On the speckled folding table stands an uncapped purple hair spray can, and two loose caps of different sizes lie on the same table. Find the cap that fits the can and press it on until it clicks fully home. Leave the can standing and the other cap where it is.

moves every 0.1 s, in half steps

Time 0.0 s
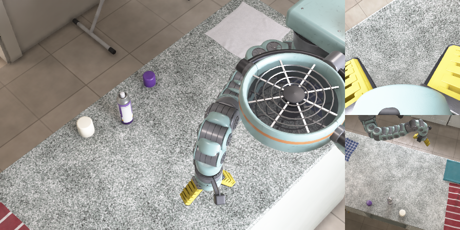C555 R513843426499600496410497457087e530797465

R500500500500500500489
R488506505498506499500e491498508
R464518514496516499500e480496520
R443530531494528498500
R430538543490534497500
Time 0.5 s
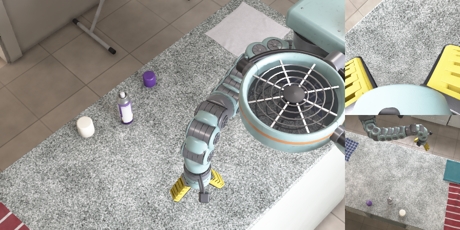C555 R505848430500600493404498470081e526798468

R427540556487538497500
R428540567487542500500
R441534570490538499500
R456526562492530501500
R462520554492528501500e496542539
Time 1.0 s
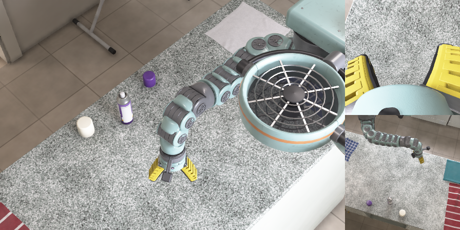C555 R489857447497599484400497503077e519805484

R468520554493526499500e503556524
R473520553493524499500e510556513
R475518558494524500500e514546512
R476518556493524502500e511536515
R475518568493530502500e510532519
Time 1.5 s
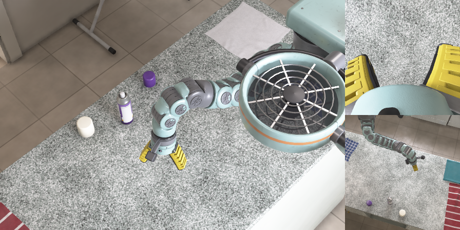C555 R481861462492597478403498526077e521818489

R471518588490536502500e509534526
R473520597490540502500
R476520597492540504500
R478516594492538506500e505532525
R482514600492540506500e503532531
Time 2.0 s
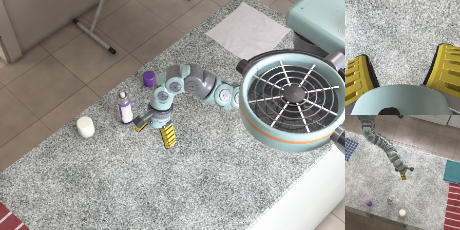C555 R475866488480595475419498559077e523827496

R483512604492540506500e501530543
R487512606492540506500e502526551
R489510606492542509500
R491508607492542509500
R491506607495542509500
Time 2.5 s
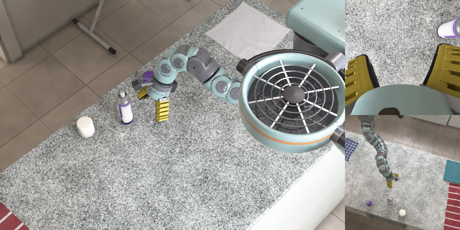C555 R471869517464591479448500586077e524833510

R492504609497542510500
R497504607495540512500
R501504608495540512500
R500504609498542512500
R501504608498542512500
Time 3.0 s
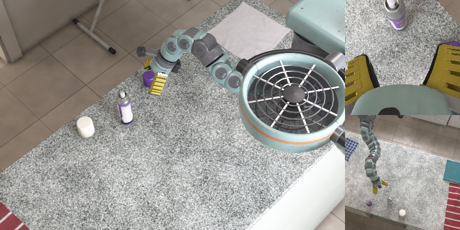C555 R470870546449586493485499599077e527837526

R504502608498542512500
R505500606500542513500
R504500600501538511500
R505500590502534510500
R504498576502530510500
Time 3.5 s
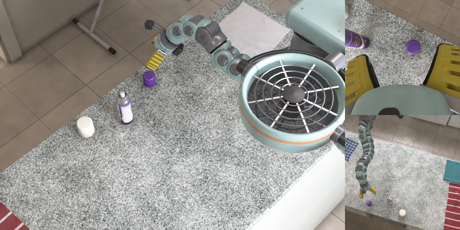C555 R471870573442581512520500598077e531838540

R502498559502524507500
R501498540502516504500
R501500514
R500500500502502501500
hold
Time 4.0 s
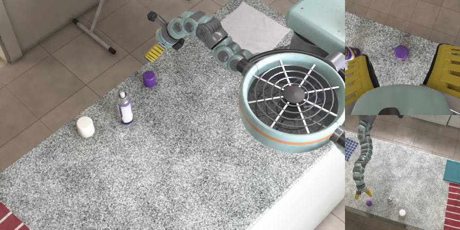C555 R472870580441579518530500595077e532838544

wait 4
R498500499
hold
hold
hold
R500506500
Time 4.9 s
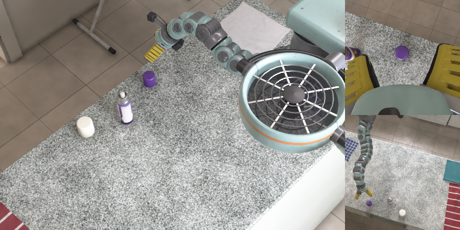C555 R471870580441579518530500595077e532838544

R500518500e502512501
R500534500e502530501
R503546500e500546500
R502548501e500550500
R499548502e502548501
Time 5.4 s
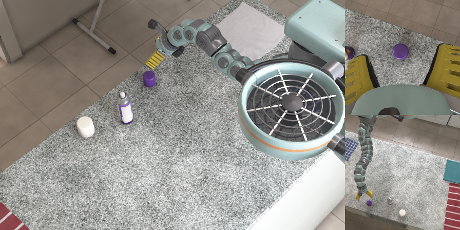C555 R471880580441579518530500596077e532847544

R498538499e499540502
R500522500e498528499
hold
hold
R501502498
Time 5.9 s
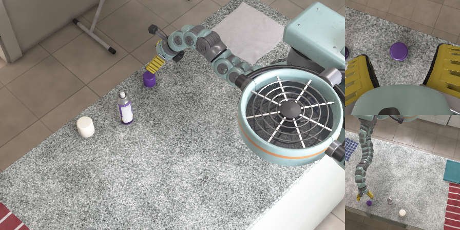C555 R471885580441579519530500595077e532853544

R501502498
hold
hold
R500500500
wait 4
R495522491
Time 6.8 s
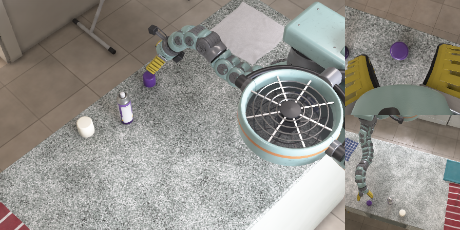C555 R471885580441579519530500595077e532853544

R489546483
R482568485
R477574494
R476570501
R479560503
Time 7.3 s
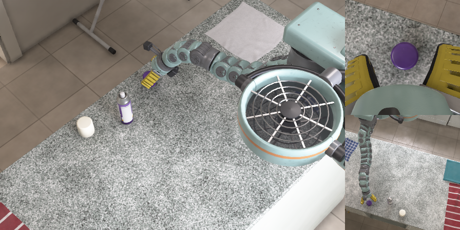C555 R466904577442579518530500596077e532858546

R484544507e491500526
R489532504e490500518
R493518502
hold
hold
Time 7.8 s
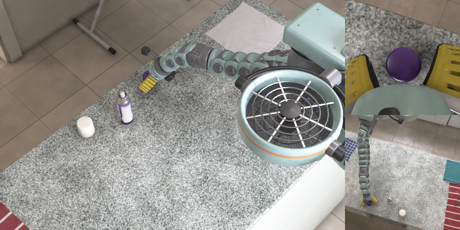C555 R464910578441579518530500595077e530857551

R501500498500500500460
R500500500500500500460
R500500500500500500460
hold
R500500500
